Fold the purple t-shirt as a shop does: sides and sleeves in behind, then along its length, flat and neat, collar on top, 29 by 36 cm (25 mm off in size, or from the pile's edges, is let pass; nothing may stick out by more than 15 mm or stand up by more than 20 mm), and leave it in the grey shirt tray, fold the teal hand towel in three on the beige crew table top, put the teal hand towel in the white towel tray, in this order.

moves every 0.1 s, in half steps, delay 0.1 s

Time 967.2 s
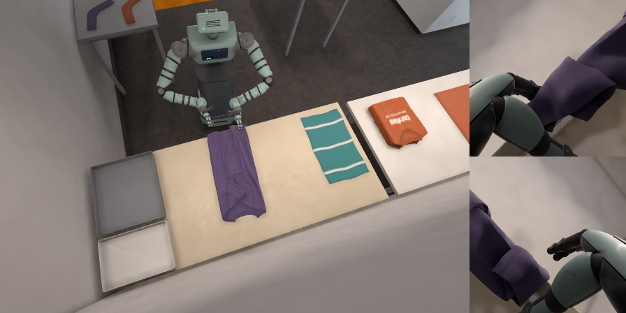C570 R470862440529547417516412455080t513491604i517587605m503587605e384835495 L522864438516556419489583555080t512507604i518414605m504414605e575828515

L498492513
L498486513
L498478510e505488496
L499472508i500499500
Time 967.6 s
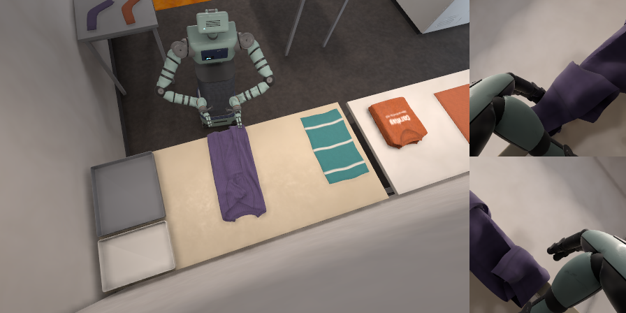C570 R470862440529547417516412455080t513491604i517587605m503587605e383836495 L521861440516556419489583555079t512507604i518416606m504415605e576827515

L499476508
L498482510i500498499m500499500
L498488513493500498500
L497494515487500498500t501501500m500498500
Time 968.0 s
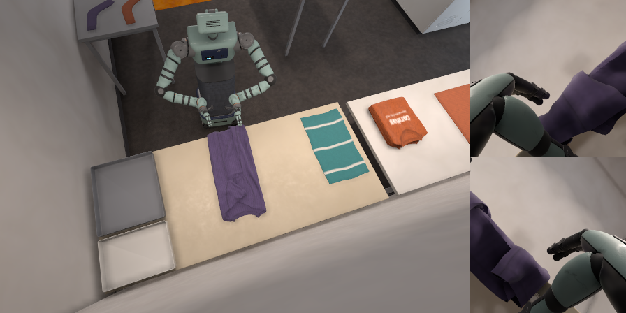C570 R470862440529547417516412455080t513491604i517587605m503587605e383836495 L521858442516554418490584553079t512507604i518416606m504414605e577827515

L496500517486500499500i500497499
L497502518485500497500t500502500i500495499m500498500
L497502518486500496500
L496504520486500496500t500501500i500496499
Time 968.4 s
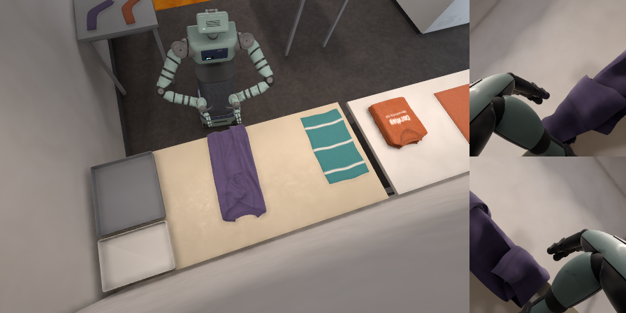C570 R470862440529547417516412455080t513491604i517587605m503587605e383836495 L520859446517544412492590543080t513509604i518413605m504412605e576831517

L495506522485500497500t500501500m500499500e488520505
L495508525486500499500i500498500m500498500e490520506
L495510525485500497500e489524509
L495512525486500496500t500501500
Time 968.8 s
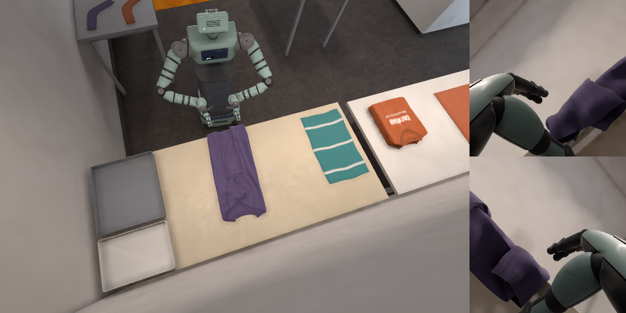C570 R470862440529547417516412455080t513491604i517587605m503587605e384835495 L519861450518534408493594534080t513510604i518411604m504411605e574836519

L496506517
L500500506497500500500
hold
hold
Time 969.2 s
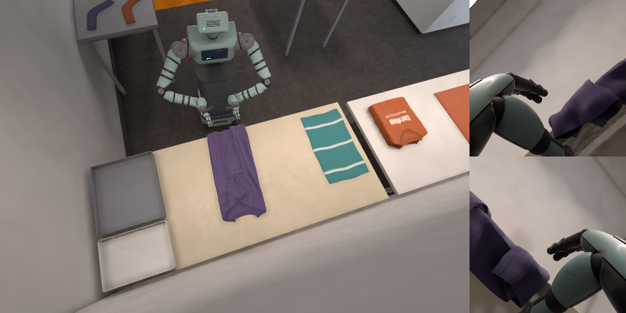C570 R470862440529547417516412455080t513491604i517587605m503587605e384836495 L519862452518531407494595530080t513510603i518411604m504410605e574838520

R503502495489502496500 L499492493494498500500
R505508488478504493500t500499500i500501500m500501500 L500488484487498498500
R505510485475504492500 L500488482485500497500
R508510485475504492500m500501500 L500488484486500496500
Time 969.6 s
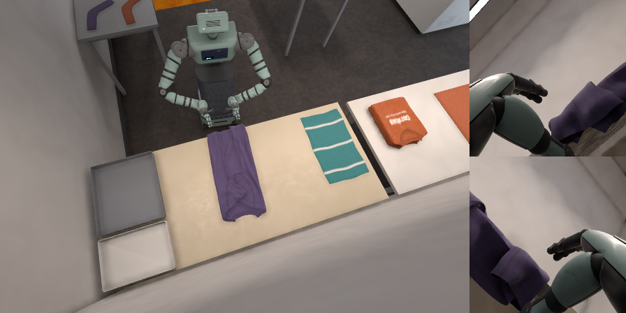C570 R471863437529535411511406467080t513490604i517587605m503588605e388841496 L519860449519523405495597523080t513510603i518411604m504410605e572839519

R508508485475506492500t500499500m500501500 L500490484487498498500
R508506485474506494500i500502499m500501500e544524499 L501492483486498499500
R508504482475504492500m500501500 L503492482485500497500
R510502481478504493500 L503494482486500496500e484512500
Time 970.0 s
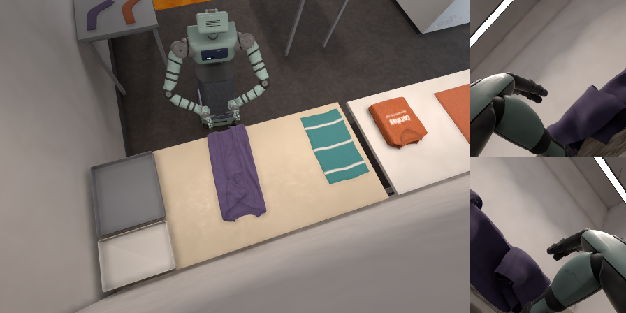C570 R472865433527515405504401486080t512490603i517586605m503589605e397846497 L519858444521512403497599512080t513510603i518411604m504410605e568840518

R510500481487502498500 L504496483e487512503
R509498479 L506496482e492506499
R509496477500500500500 L504494483e490500495
R509498474 L504496483e491498492
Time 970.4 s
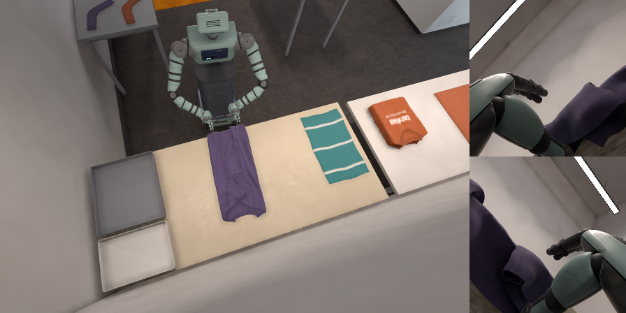C570 R475865427527509404502400492080t512490603i517586605m503589605e403847496 L520858440521509403498600509080t513510603i518411604m504410605e567841518

R509496474 L504496480500500500500e491496489
R509496474 L504496480e491496489
R507496471 L507496481e489496491
R507496471 L506496482e489494491
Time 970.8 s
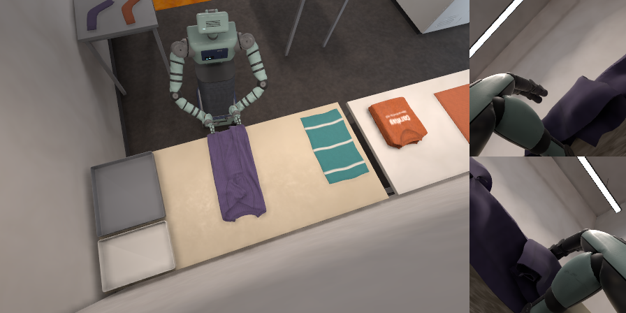C570 R477865420527509404502400492080t512490603i517586605m503589605e408846493 L522858434521509403498600509080t513510603i518411604m504410605e565840517

R508496469 L506496482
R509496471 L508496482
R504496483i501504499 L505496490
Ri501504499
